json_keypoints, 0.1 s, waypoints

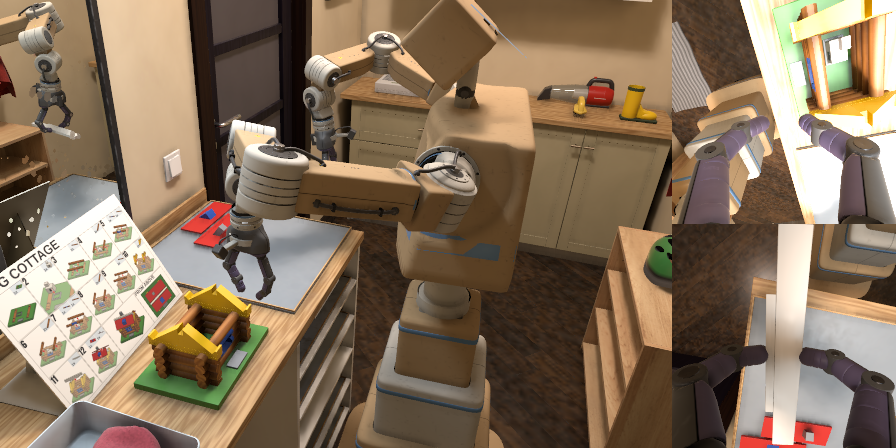R 367 -291 204, -17 -1 -99, -9 100 0, 27, tips 0 -22 130, 0 21 130. L 372 289 203, 0 0 -100, 97 -25 0, 29, tips 0 23 146, 0 -22 147. Base. Camera -10 1116 841, 22 -85 -48, -96 -26 3
{"right": {"points": [387.5, -289.5, 322.3, 369.2, -314.4, 204.0, 365.2, -267.8, 204.1], "thumb": [0.0, -22.3, 130.3], "index": [0.0, 21.1, 130.1]}, "left": {"points": [371.9, 288.8, 323.3, 395.1, 282.9, 203.2, 348.1, 295.2, 203.4], "thumb": [0.0, 22.9, 145.7], "index": [0.0, -22.3, 146.8]}, "base": [0.0, 0.0, 0.000]}

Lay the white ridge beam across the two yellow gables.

{"right": {"points": [388.1, -288.8, 322.6, 369.1, -306.2, 204.4, 366.2, -274.6, 204.4], "thumb": [0.0, -16.7, 127.4], "index": [0.0, 11.3, 126.4]}, "left": {"points": [371.9, 289.5, 323.2, 394.8, 283.6, 203.2, 348.6, 295.7, 203.3], "thumb": [0.0, 22.6, 145.7], "index": [0.0, -22.4, 146.7]}, "base": [1.6, -1.1, -0.027]}
